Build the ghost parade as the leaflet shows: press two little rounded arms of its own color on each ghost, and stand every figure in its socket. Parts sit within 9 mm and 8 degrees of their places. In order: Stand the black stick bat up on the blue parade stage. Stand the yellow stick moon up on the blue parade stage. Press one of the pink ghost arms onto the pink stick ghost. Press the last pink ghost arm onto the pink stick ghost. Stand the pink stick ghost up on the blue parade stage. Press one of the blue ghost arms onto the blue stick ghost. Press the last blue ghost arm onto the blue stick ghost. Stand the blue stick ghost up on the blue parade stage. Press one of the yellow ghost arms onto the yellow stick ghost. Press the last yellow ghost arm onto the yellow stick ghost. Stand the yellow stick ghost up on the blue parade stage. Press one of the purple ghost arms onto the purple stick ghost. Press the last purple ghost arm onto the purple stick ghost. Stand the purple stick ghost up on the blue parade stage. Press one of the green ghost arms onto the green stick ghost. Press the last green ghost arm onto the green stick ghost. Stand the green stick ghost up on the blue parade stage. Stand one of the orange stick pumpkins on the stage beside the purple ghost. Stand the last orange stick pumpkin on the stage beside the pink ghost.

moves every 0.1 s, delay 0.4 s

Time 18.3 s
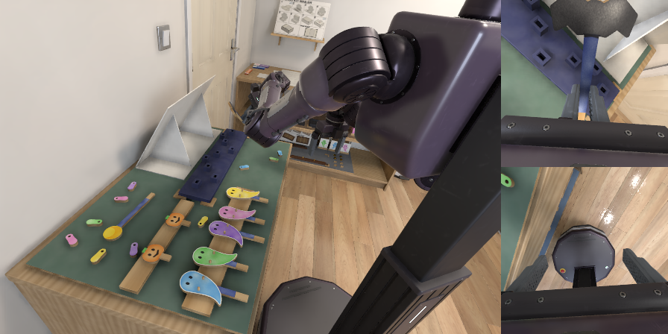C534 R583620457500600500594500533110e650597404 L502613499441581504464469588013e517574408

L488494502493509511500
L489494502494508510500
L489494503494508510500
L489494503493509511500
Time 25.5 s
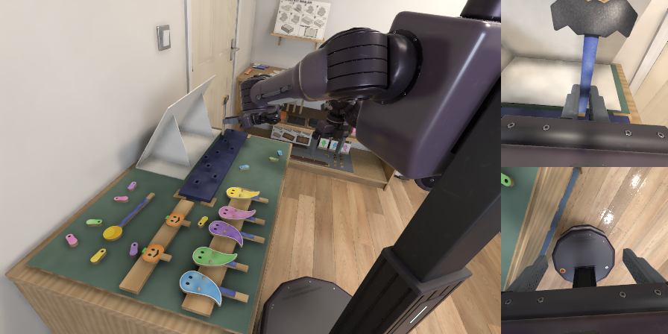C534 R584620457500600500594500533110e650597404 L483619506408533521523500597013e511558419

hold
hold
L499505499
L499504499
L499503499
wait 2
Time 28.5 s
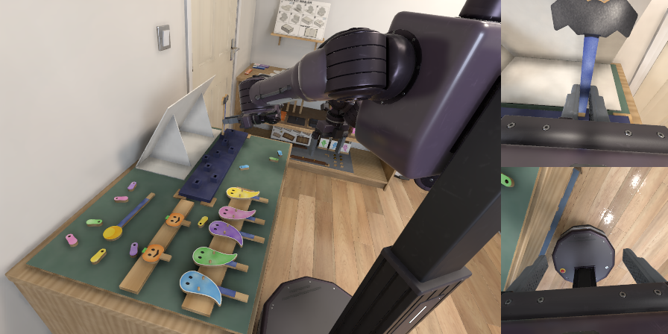C534 R584620457500600500594500533110e650597404 L483619506408534522523500597013e510558418

L500497499
hold
hold
hold
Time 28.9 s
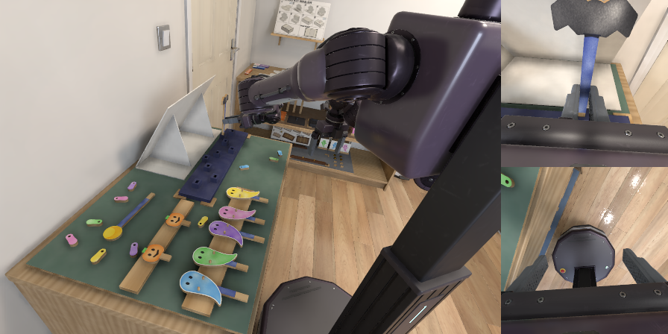C534 R583620458500600500594500533110e650597404 L483619506409534522523500597013e510558418

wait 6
L501500499
L501501499
L501502499
hold
L501501499
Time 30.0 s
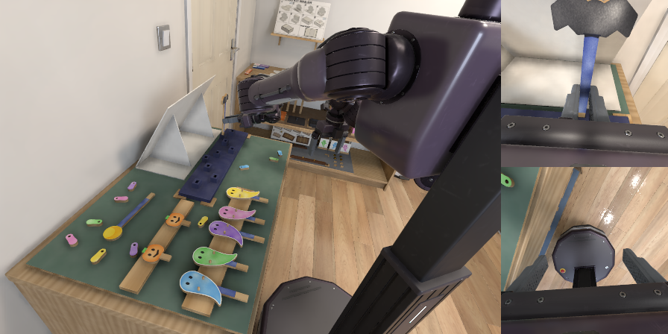C534 R583620457500600500594500533110e650597404 L483618506409534522523500597013e510558418

hold
hold
L500501500
hold
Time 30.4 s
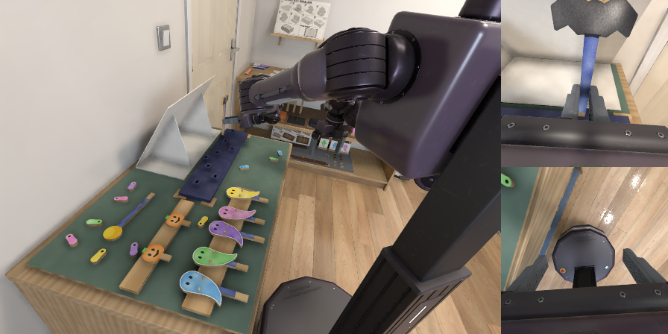C534 R583620457500600500594500533110e650597404 L483619506408534522523500597013e510558418

hold
L500499499
hold
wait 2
L501499499
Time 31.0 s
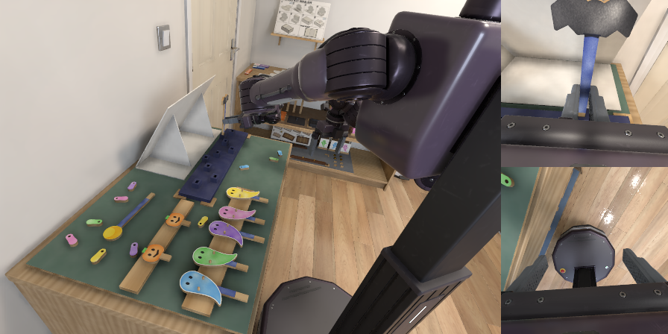C534 R584620457500600500594500533110e650597404 L483619506408534521523501597013e511558419

hold
hold
hold
L501499499500500500527
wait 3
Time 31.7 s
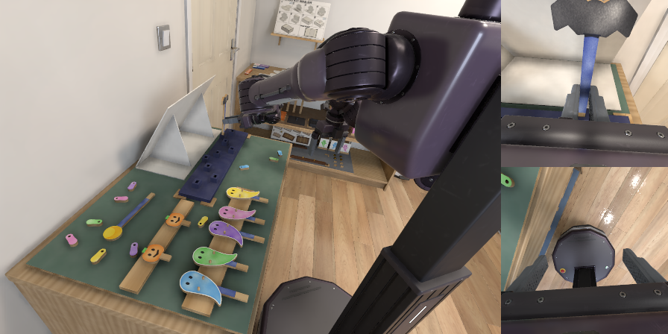C534 R583620457500600500594500533110e650597404 L483619506408534522523500597013e510558418

hold
hold
hold
hold
hold
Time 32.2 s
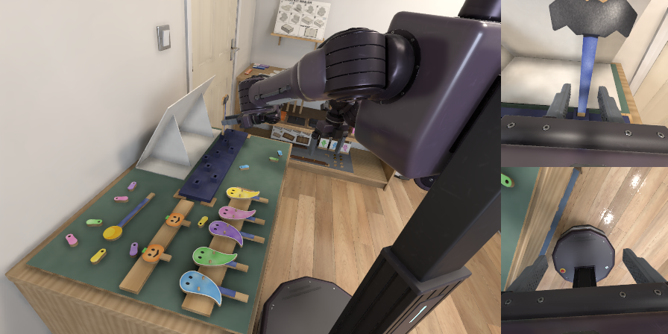C534 R583620457500600500594500533110e650597404 L483619506408534522523501597040e510558418

hold
L500498499
hold
hold
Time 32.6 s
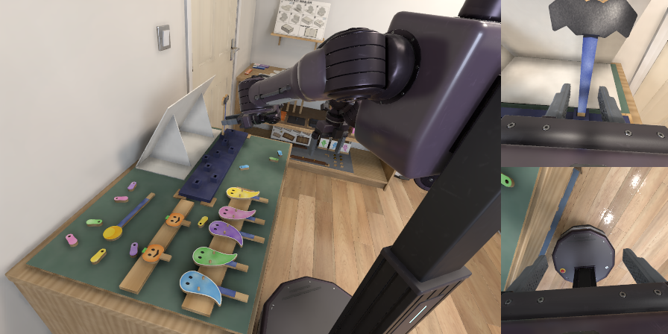C534 R583620457500600500594500533110e650597404 L483619506408534522523500597040e510558418

L501499498
L506499497
L512499495
L521497488501498498500
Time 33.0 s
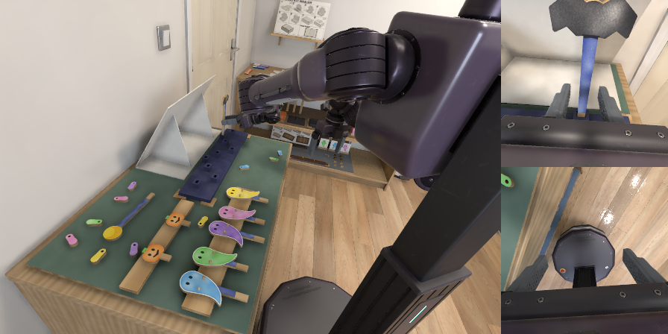C534 R583620457500600500594500533110e650597404 L482619506408534522523500597040e510558418

L525495479503496496500
L517496468505494492500
L506497459507492489500
L498497456508490488500
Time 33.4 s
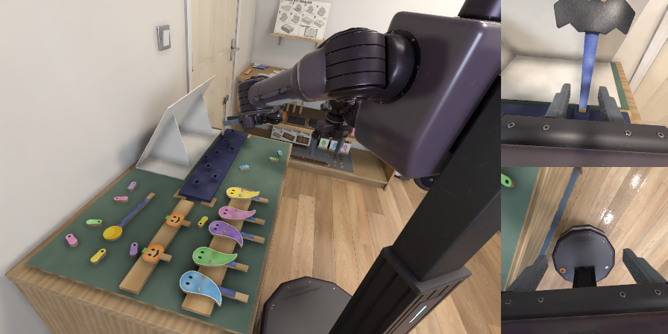C534 R583620457500600500594500533110e650597404 L486619504409534521523500597040e510559418

L496498457508489488500
L496499457507489488500
L497499456507489488500
L497498457508490488500
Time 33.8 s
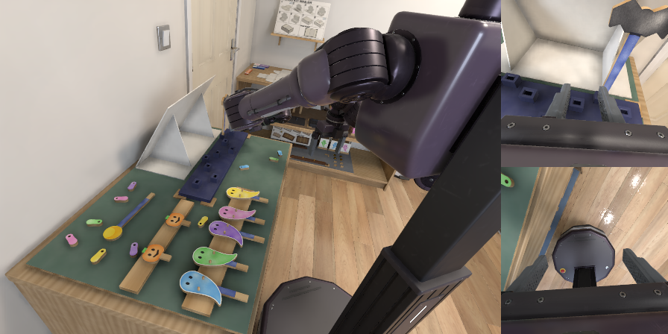C534 R584620457500600500594500533110e650597404 L491617490412546516512490599040e503565407

L497498458508490488500
L498499458507489488500e509516456
L499499458507489488500e514516456
L499499459507490489500e516514455
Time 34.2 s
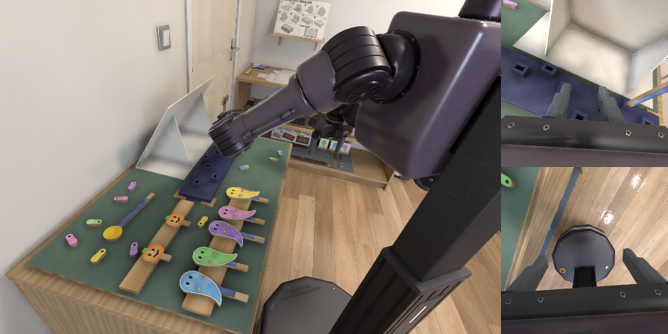C534 R583620457500600500594500533110e650597404 L489617471421561508493478597040e497572387

L498498460508490489500
L497498460508490488500
L497498461507490488500
L495499461507489488500
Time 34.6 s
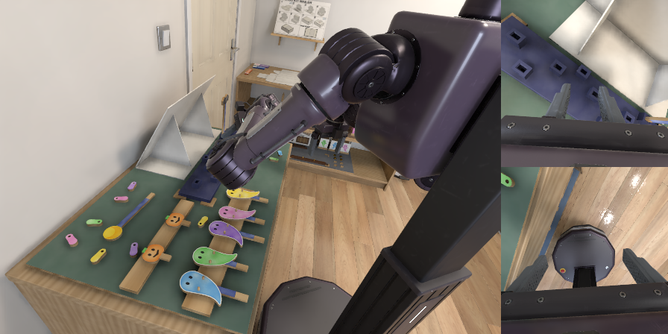C534 R583620457500600500594500533110e650597404 L487617453434575504473471592040e499579366

L492500462507489488500
L488502462507490488500
L484503462508490489500
L480505462508490489500
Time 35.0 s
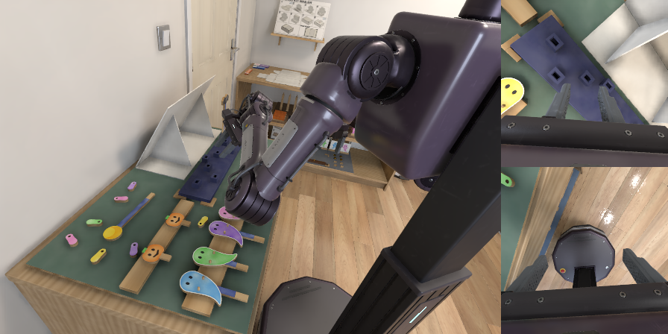C534 R583620457500600500594500533110e650597405 L484616435449586505454469583040e511585346

L478506463507490488500
L478507464507490488500
L479507465507490488500
L479507465507490488500
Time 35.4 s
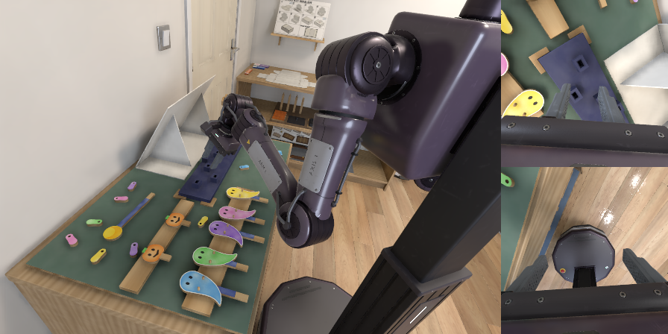C534 R583620457500600500594500533110e650597405 L477617418466594508436470571040e538592340

L478506466507490488500
L476506467508490488500
L474506469508490488500
L468508477507491489500
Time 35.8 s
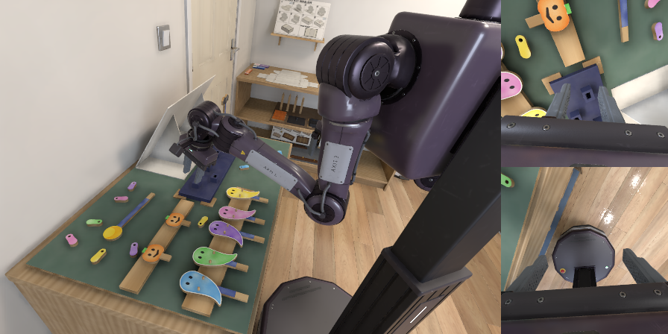C534 R583620458500600500594500533110e650597405 L466621402483598514421478557040e556596362

L460510486506492490500
L457512495505493492500
L457514501504494494500
L464518504503496496500
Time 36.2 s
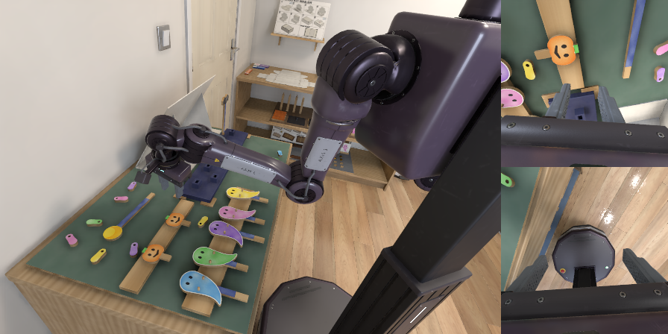C534 R583620457500600500594500533110e650597405 L455625388499597523410489542040e545596377

L473521505502497497500
L484518504
L492512503501499500500
L498505502
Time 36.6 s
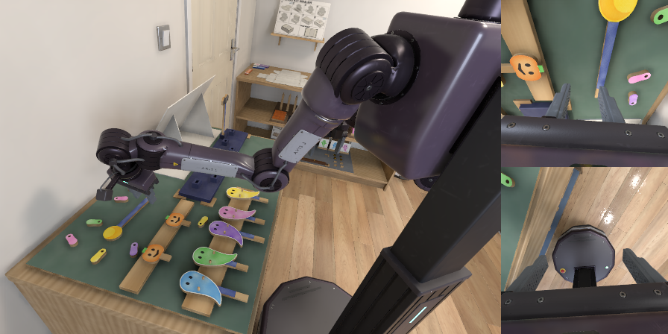C534 R583620457500600500594500533110e650597404 L436631386508595531406498533040e523591380

hold
L501499500
hold
L501499500500500500488
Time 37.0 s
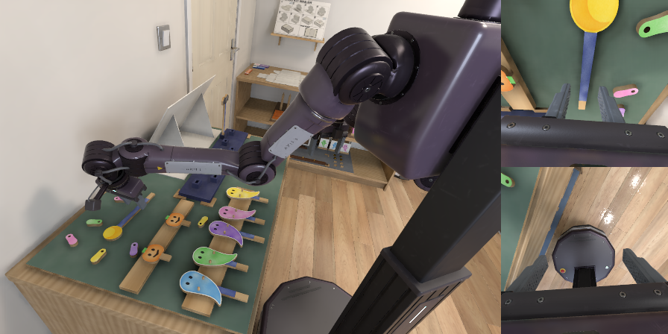C534 R583620457500600500594500533110e650597404 L429639388511594533405500530040e514587380

L502500500
L502501500
L502504500
L502506500
L502506500
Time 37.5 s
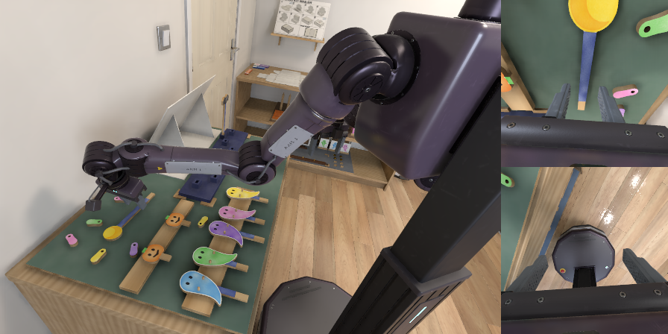C534 R583620457500600500594500533110e650597404 L429639388510594533405500530040e513587381

L502506500
L502504500499501501500
L502502500
L501500500500500500500
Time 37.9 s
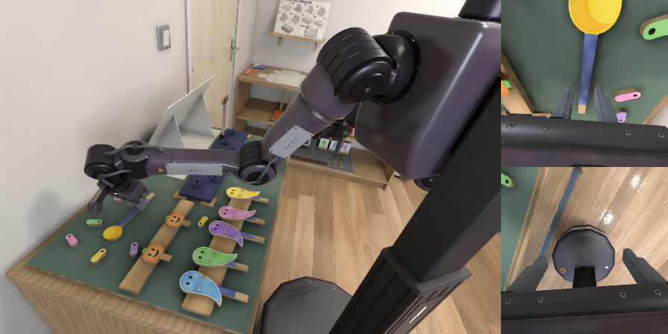C534 R583620457500600500594500533110e650597404 L430641388510594533405500530028e514587381

hold
L501499499
hold
hold
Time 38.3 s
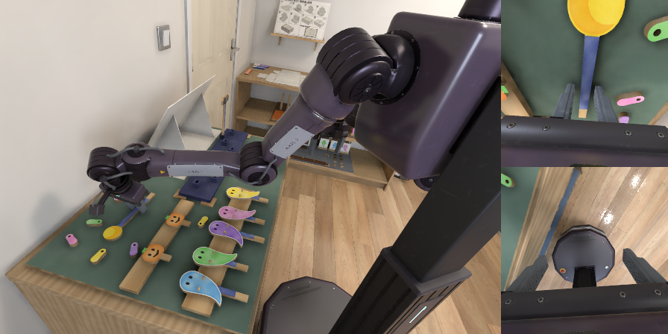C534 R583620457500600500594500533110e650597404 L430644388510594532405500531028e514587381

hold
hold
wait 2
L502499500500500500472
hold
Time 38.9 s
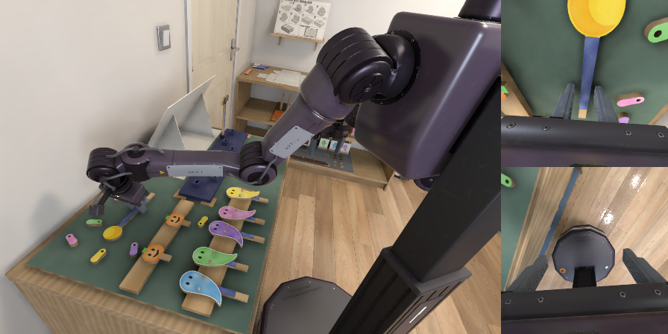C534 R583620457500600500594500533110e650597404 L430644388510594532405500531028e514587381

L501498500
hold
hold
hold
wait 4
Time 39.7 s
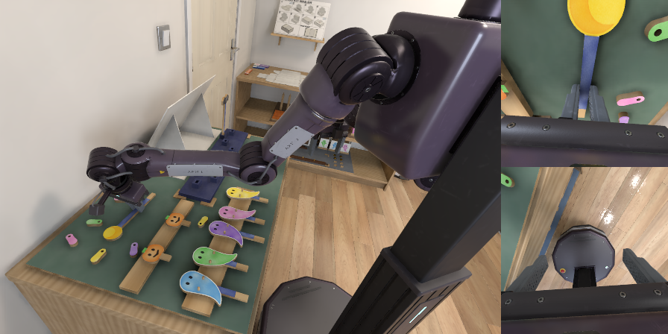C534 R583620457500600500594500533110e650597404 L430643389511594532405500531013e514587381

L502495500500500501500
L503489501
L506481502498502503500
L511476503497505505500
L516478505495507508500
L519483507494508510500
L520487509493509511500
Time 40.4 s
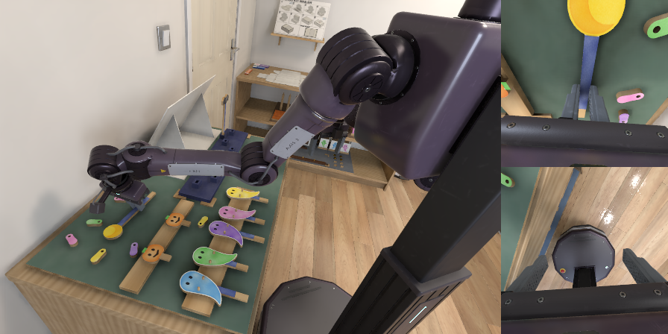C534 R583620457500600500594500533110e650597404 L430641389510594532405499531013e515588381

L520488509493509511500
L520489509493509511500
L520489509494509511500
L520488509494509511500
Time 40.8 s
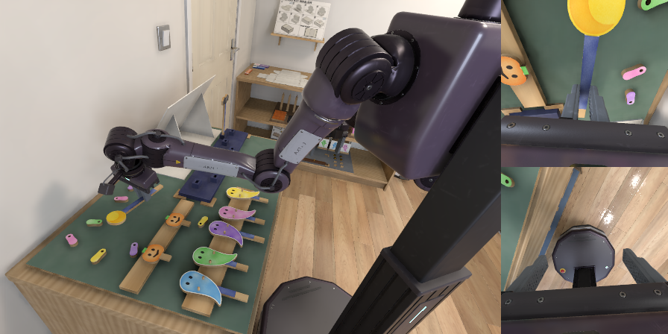C534 R583620457500600500594500533110e650597404 L436633391501597525409490540013e526592380

L520488509493509512500
L519488509493509512500
L518488509493509511500
L518488509493509511500
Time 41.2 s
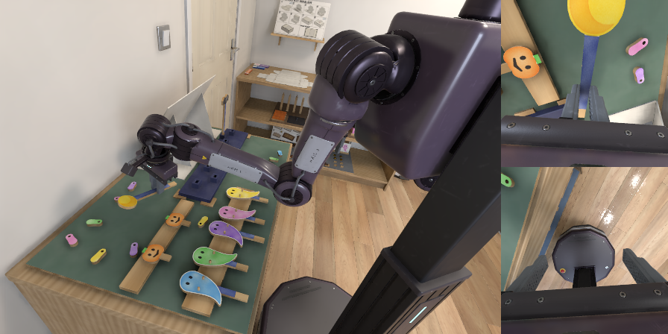C534 R583620457501600500594500533110e650597405 L445628395486598516418480554013e539596373

L518488509494509511500
L518488512494509511500
L517489515493510511500
L514491518493510511500
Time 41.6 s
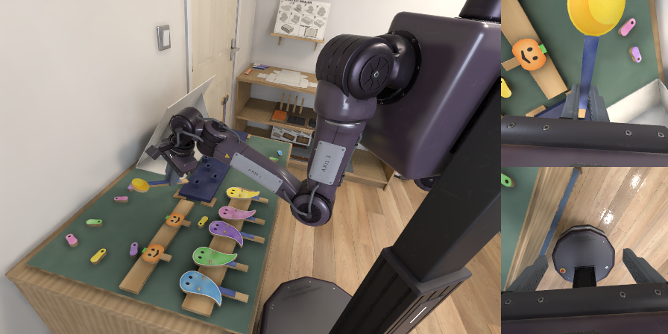C534 R583620457500600500594500533110e650597405 L453623399470595508431472567013e548597358

L512492522494509511500
L511493525494509511500e434465474
L510494526493510511500e431463491
L510494526493510511500e433464507
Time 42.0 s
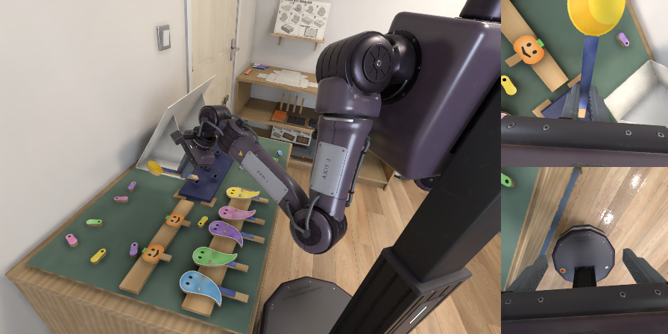C534 R583620457500600500594500533110e650597405 L461618404454589504447469579013e543591335

L509493526494509511500e439468520
L508492526494509511500e448472529
L508492525493509511500e459477534
L508492525493509512500e469483537
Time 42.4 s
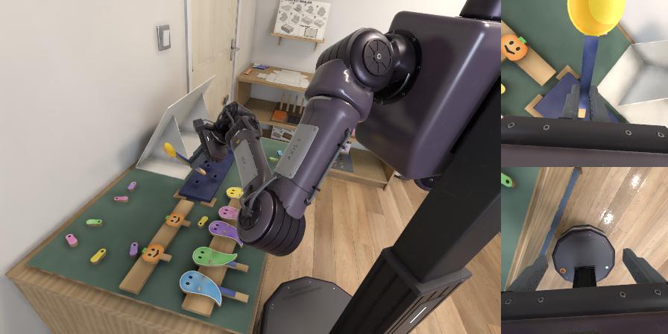C534 R583620457500600500594500533110e650597405 L466615414440580504465469588013e513575323

L509492525493509512500e478490537
L509493525493509511500e485496536
L509493525493509510500
L509494525493509511500
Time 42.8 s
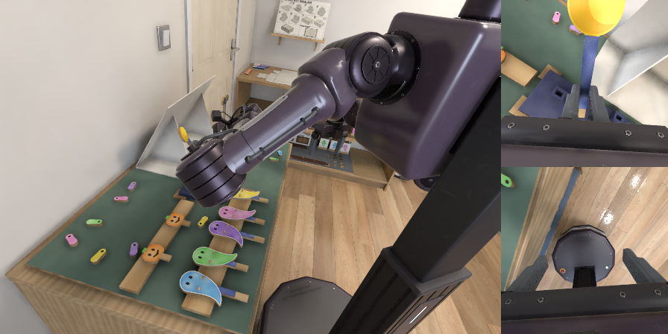C534 R583620458500600500594500533110e650597405 L471613426427569506483473595013e489561336

L507495525493509511500
L500497527493509511500
L494501528494509511500
L491506526495508510500
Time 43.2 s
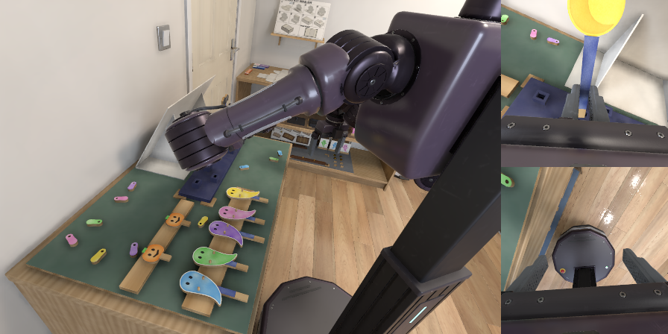C534 R583620457500600500594500533110e650597404 L474610437417555510500482598013e482558352

L491510521495507508500
L494510514496504505500
L497508507498502502500
hold
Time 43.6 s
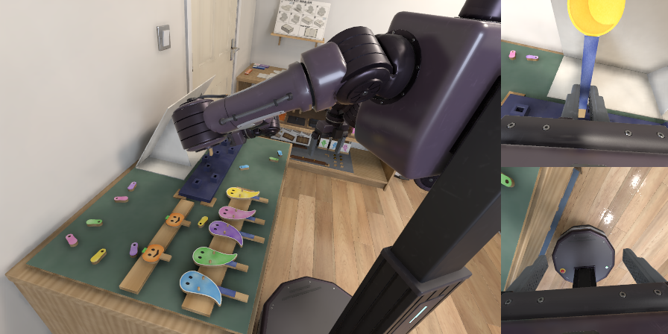C534 R583620457500600500594500533110e650597405 L475609449410541518516493598013e481557368

hold
hold
hold
L501500500
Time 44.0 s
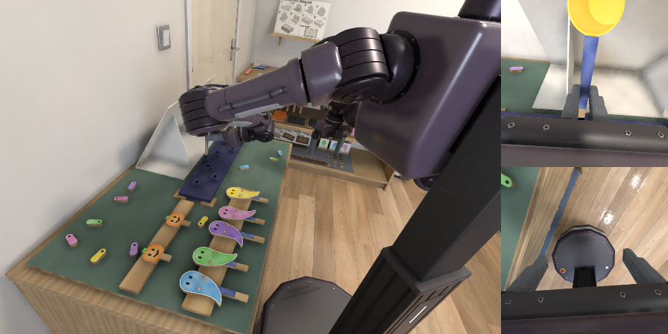C534 R583620458500600500594500533110e650597404 L471614456408534522523500597013e481555378

L501501500
L500503500
L500504499
L501503499
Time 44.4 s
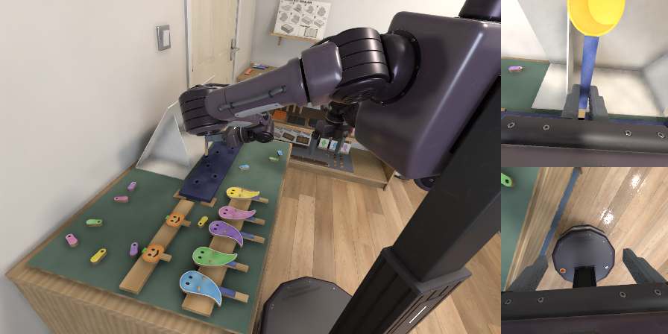C534 R583620457500600500594500533110e650597404 L471614456409534522523500597013e481555378

L502503500
L502504500
L502504500
L502503500
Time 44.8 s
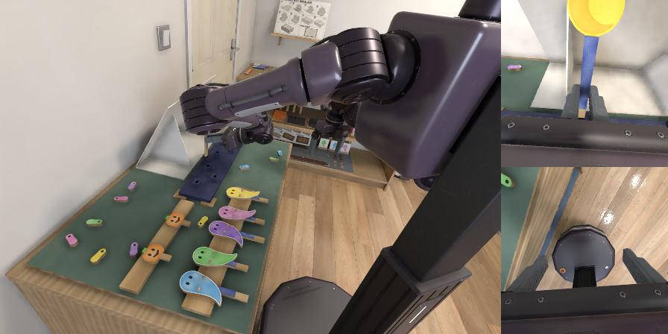C534 R583620457500600500594500533110e650597404 L471616456409534522523500597013e481555379

L502504499
L502504500
L502504500
L502504500501500500500
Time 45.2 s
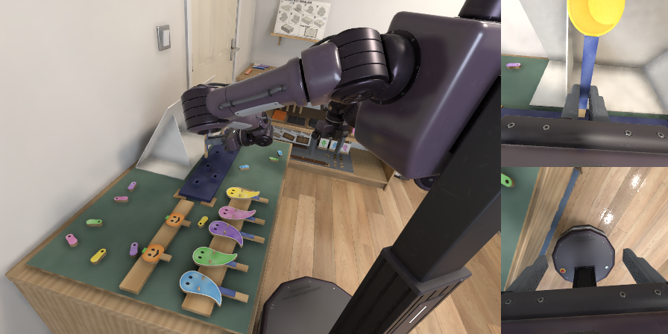C534 R583620457500600500594500533110e650597404 L471618456409534522523500597013e482555380

L501504499
L501502500e499496503
L501502500500500500500e499496503
L501502499e499498503
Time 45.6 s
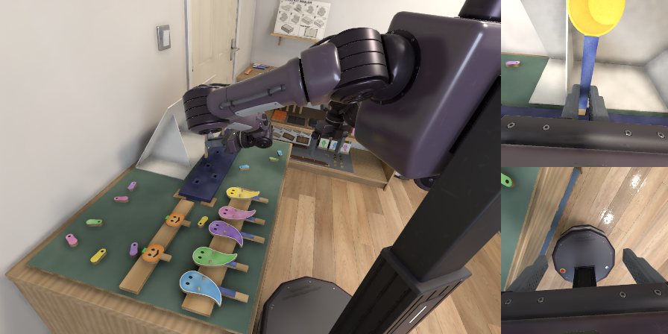C534 R583620457500600500594500533110e650597404 L471620456408534522523500597013e482556381

L501503499
L501504500
L501505500
L501507500
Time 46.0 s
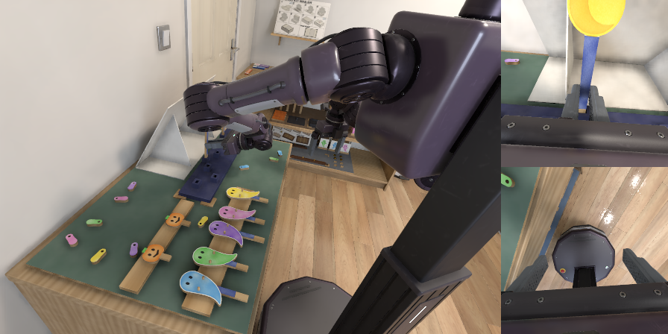C534 R583620457500600500594500533110e650597404 L471622456408533522523500597013e482555382

L500508500
L500509500
hold
L500500500500500500500
